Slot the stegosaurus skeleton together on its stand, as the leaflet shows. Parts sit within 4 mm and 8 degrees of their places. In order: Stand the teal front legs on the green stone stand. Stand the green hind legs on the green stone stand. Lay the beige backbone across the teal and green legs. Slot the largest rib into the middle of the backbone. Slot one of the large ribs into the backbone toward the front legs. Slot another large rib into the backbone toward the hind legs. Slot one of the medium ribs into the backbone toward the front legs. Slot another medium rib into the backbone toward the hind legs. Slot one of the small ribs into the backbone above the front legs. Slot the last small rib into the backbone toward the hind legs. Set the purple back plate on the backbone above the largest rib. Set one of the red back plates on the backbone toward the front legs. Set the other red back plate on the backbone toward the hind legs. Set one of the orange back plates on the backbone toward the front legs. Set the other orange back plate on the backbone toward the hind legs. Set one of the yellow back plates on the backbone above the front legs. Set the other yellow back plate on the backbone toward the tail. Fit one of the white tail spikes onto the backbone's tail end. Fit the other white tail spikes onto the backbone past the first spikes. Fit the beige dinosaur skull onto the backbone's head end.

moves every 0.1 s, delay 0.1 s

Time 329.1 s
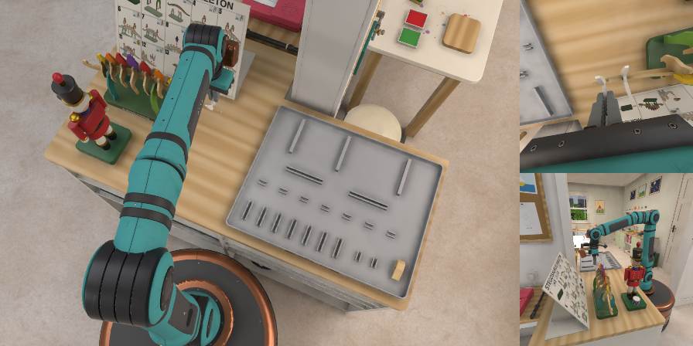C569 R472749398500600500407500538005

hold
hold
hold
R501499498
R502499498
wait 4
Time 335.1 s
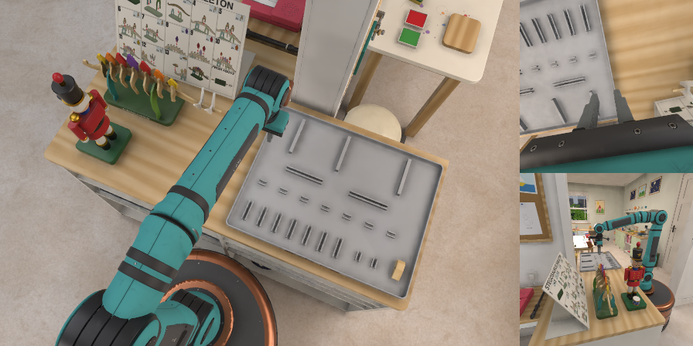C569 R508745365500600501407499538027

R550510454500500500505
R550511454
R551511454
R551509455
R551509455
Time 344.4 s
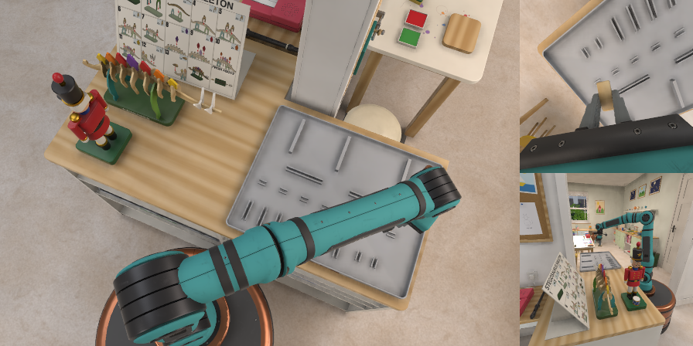C569 R587750312500600500426500567022

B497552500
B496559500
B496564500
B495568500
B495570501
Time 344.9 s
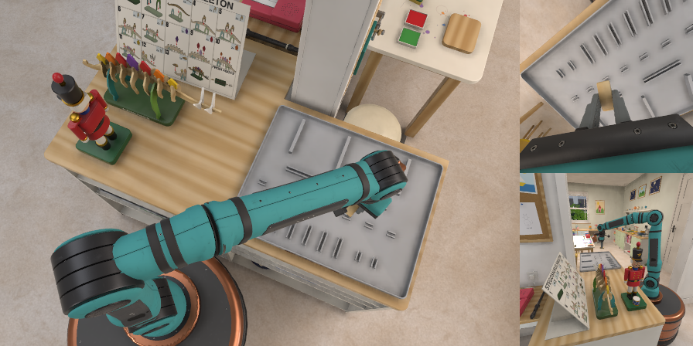C569 R561750321500600500426500567022

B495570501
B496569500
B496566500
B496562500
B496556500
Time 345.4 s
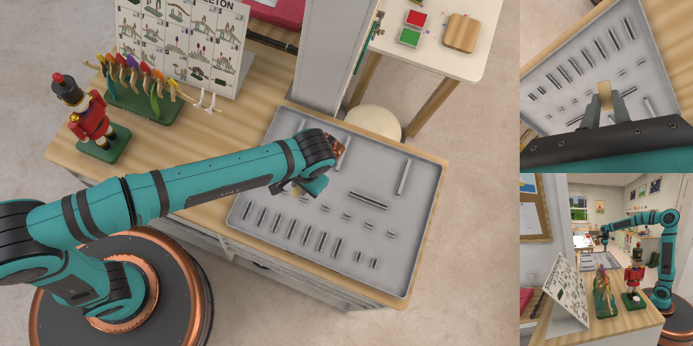C569 R526750334500600500426500567022

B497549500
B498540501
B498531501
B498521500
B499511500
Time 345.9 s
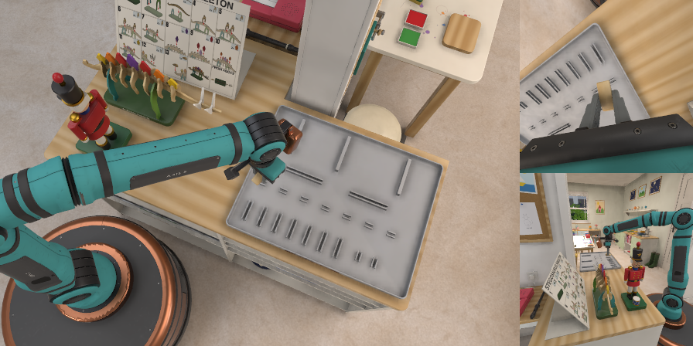C569 R503750342500600500426500567022

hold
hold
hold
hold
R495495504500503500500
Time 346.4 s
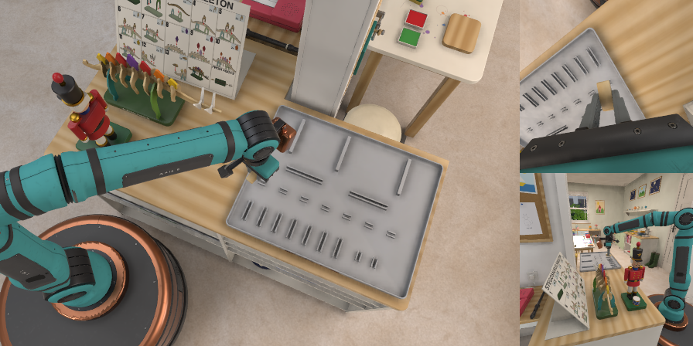C569 R501750342500600500426500567022

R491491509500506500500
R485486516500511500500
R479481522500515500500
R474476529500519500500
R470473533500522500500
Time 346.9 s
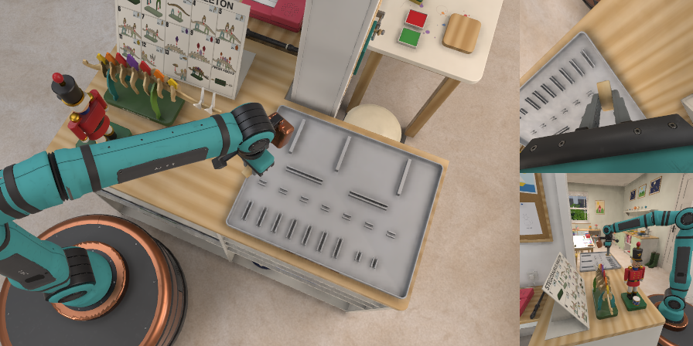C569 R498747346500600500432500573022

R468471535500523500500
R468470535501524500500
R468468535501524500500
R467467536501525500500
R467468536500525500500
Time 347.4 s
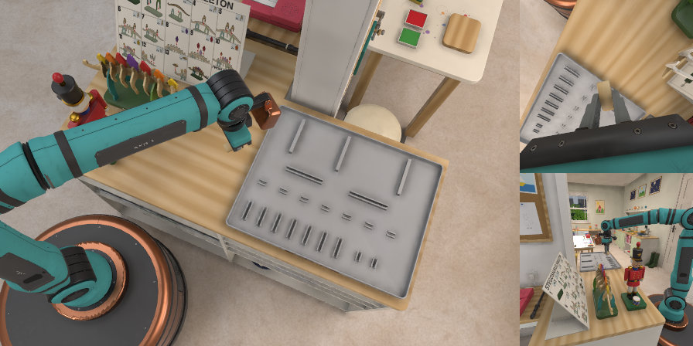C569 R486736359500600500457500590022

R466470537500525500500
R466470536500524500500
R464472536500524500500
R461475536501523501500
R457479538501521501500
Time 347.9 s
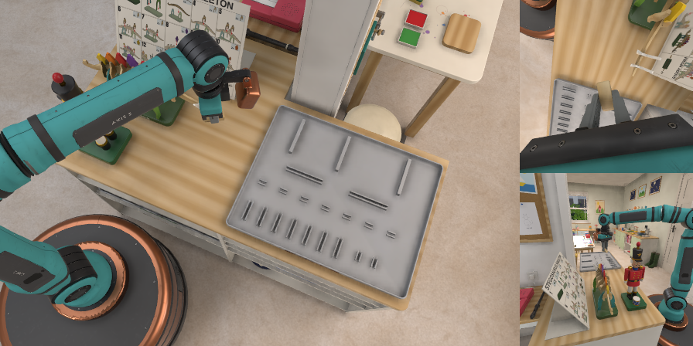C569 R474725373501600499489501599022

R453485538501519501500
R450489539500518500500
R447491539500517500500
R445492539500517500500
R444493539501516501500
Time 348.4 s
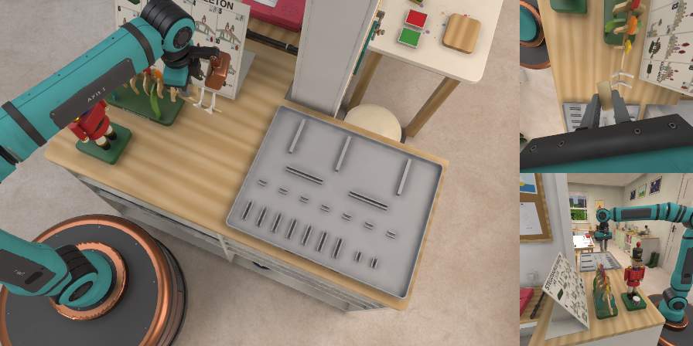C569 R456719388501600499516500599022

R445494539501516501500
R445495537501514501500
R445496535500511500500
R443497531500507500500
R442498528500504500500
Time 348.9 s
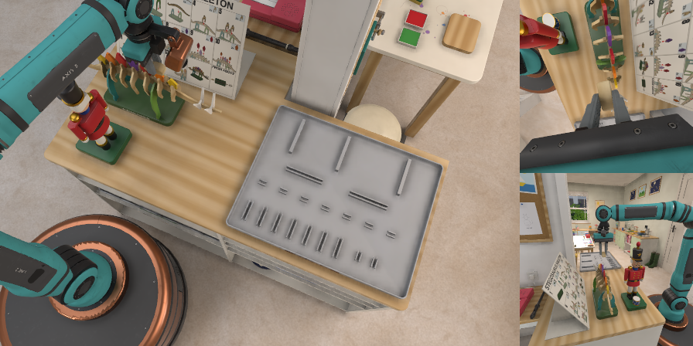C569 R435717403500600500535500594022

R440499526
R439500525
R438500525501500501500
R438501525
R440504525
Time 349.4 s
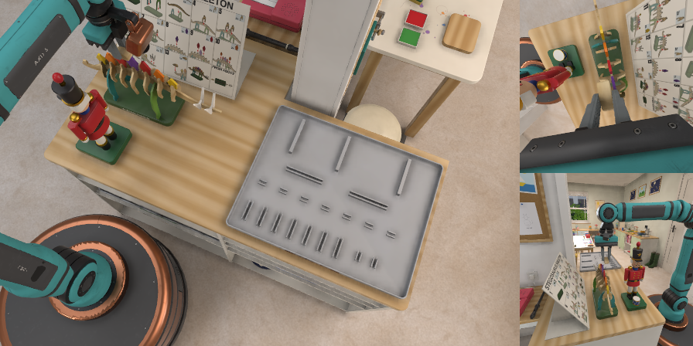C569 R412717413501600499539500592022

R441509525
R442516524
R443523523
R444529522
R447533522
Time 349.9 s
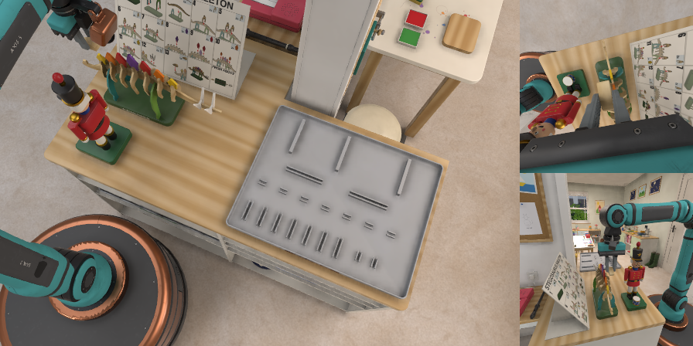C569 R390722423501600500539500592022

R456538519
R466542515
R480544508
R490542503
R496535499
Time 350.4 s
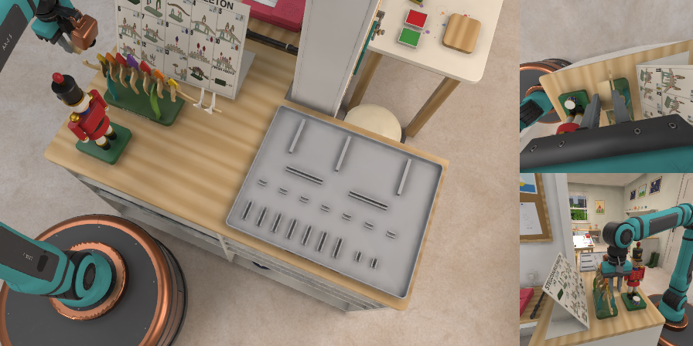C569 R373736430500600500539500592022

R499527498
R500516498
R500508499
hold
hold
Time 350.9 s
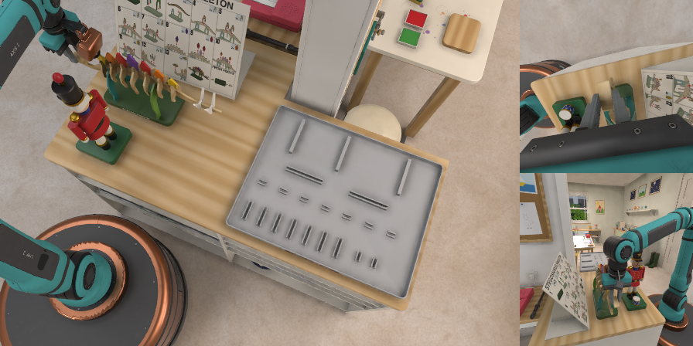C569 R372747430500600500539500592022

hold
hold
hold
R501499499
R501499498
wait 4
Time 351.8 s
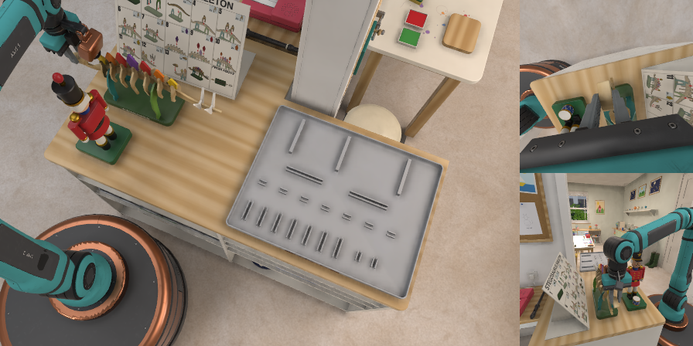C569 R372747430500600500539500592022

R500499502
R499500504
R498502507
R498504509
R498505509
R498506508
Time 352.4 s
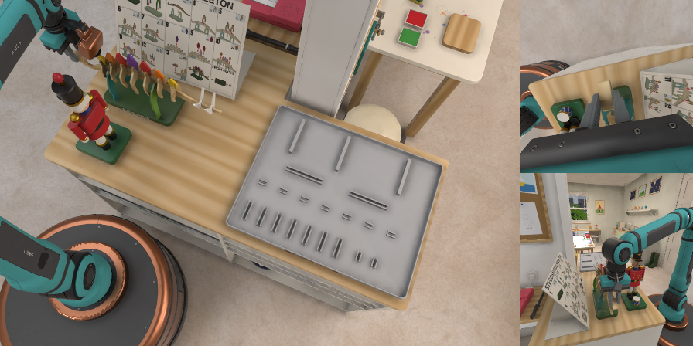C569 R372748432500600500539500592022

R499506505
R499506502
R500505500
R500505499
R500504499
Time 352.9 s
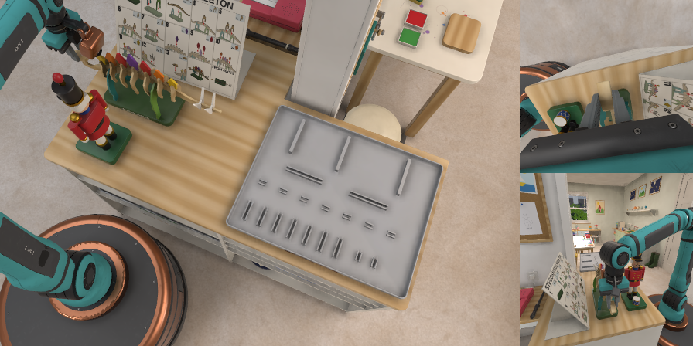C569 R371751434500600500539500592022

R500504499
R500504499
R500503499
R501503499
R501502499
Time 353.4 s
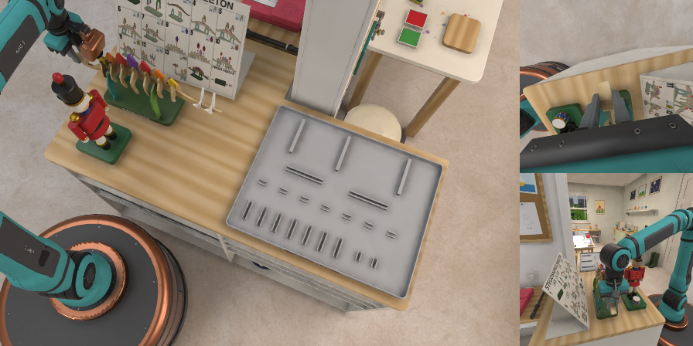C569 R371753434500600500539500592022

R501502499
R500503499
hold
hold
hold
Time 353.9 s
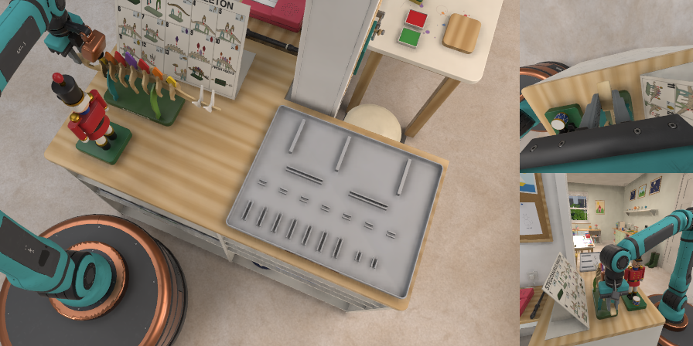C569 R371754434500600500539500592022

hold
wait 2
R500499500
hold
hold
R500500500
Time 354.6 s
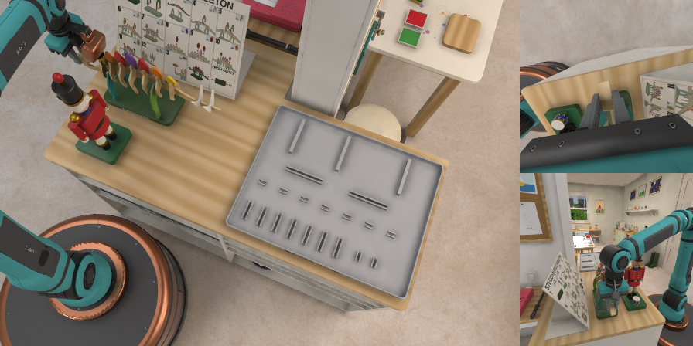C569 R371754434500600500539500592022

R500500500
hold
R500499500
R500499500
hold
hold
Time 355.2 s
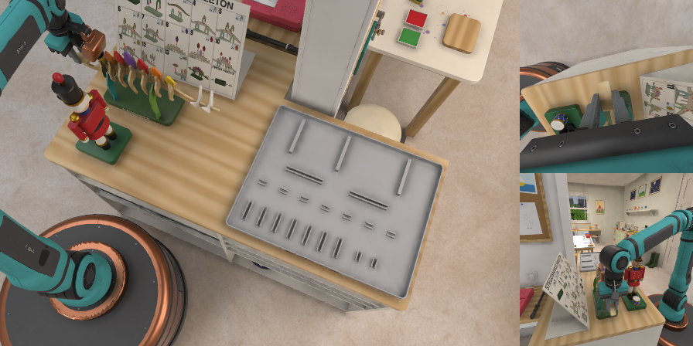C569 R371754435500600500539500592022

hold
R500499498
hold
hold
hold
hold
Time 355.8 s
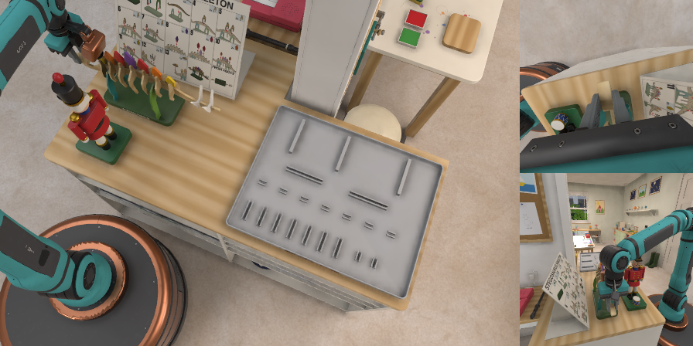C569 R371754435500600500539500592022

hold
R501498499
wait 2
R500497499
hold
R500497499
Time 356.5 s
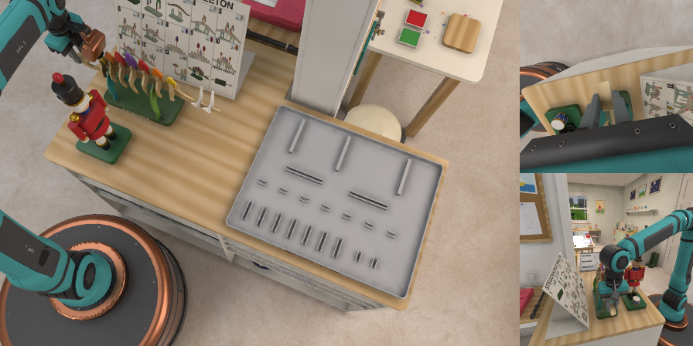C569 R371754435500600500539500592022

R500497499
R501497499
hold
R501498499
R500497498
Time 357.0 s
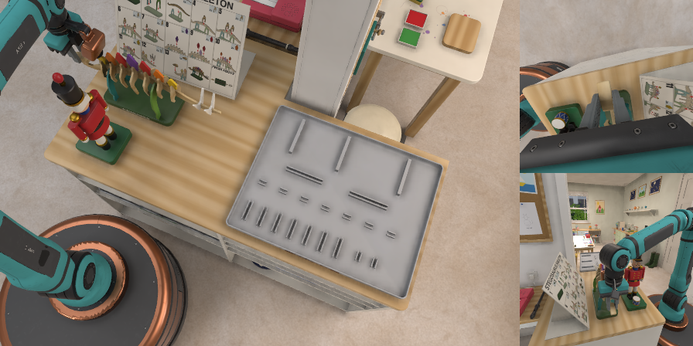C569 R371753435500600500539500592022

hold
R500497498
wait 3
R500499499
R500499500
hold
hold
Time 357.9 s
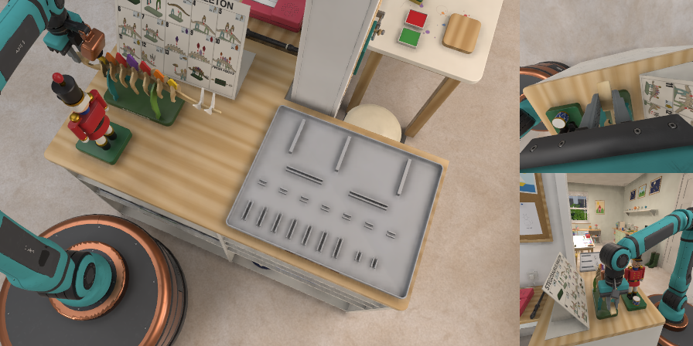C569 R371752435500600500539500592022

R500500499
R500500498
R500499497
R500499498
R501498500
R501499501
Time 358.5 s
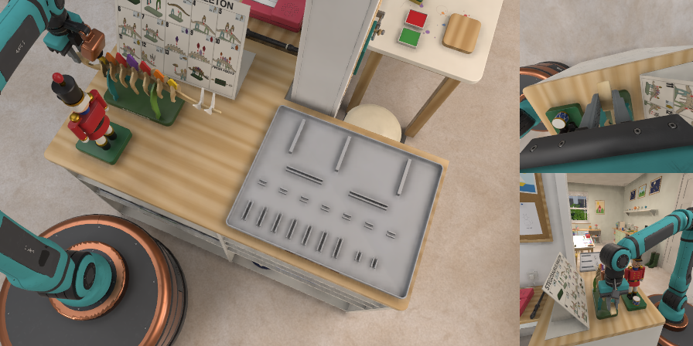C569 R371753434500600500539500592022

hold
hold
R500499498
hold
R499500497
R500500498
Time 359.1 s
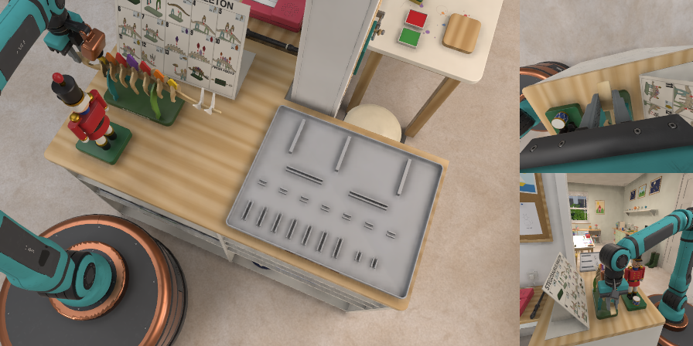C569 R372753435500600500539500592022

hold
R501500500
hold
hold
R500500499
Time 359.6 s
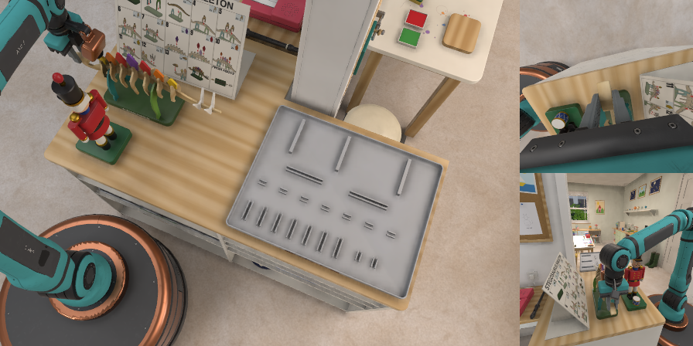C569 R372753435500600500539500592022

R499500498
hold
hold
R500500499
R501500500
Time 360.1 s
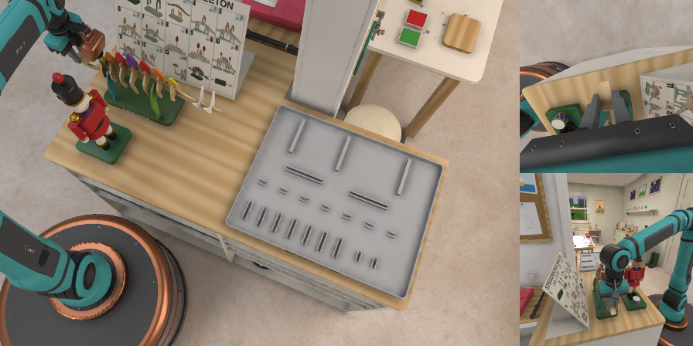C569 R371753434500600500539500592022

hold
hold
R500500498
hold
hold
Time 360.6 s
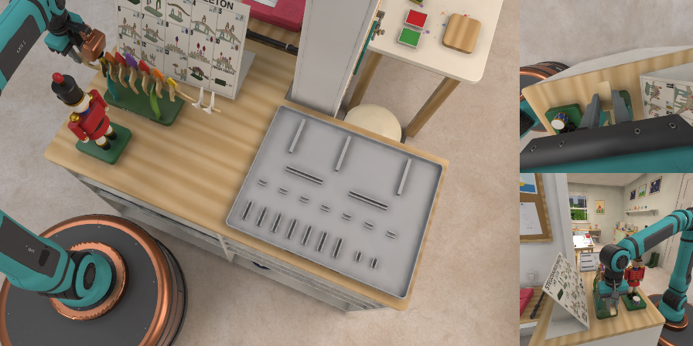C569 R372753435500600500539500592022

hold
hold
R501499500
hold
R500500500
R500500499
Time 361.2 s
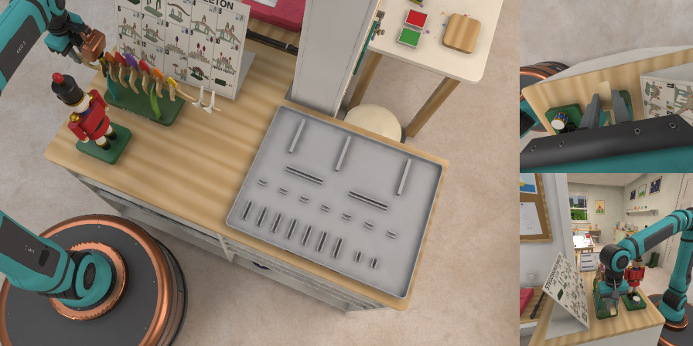C569 R372753435500600500539500592022

hold
hold
hold
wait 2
R500500500
hold
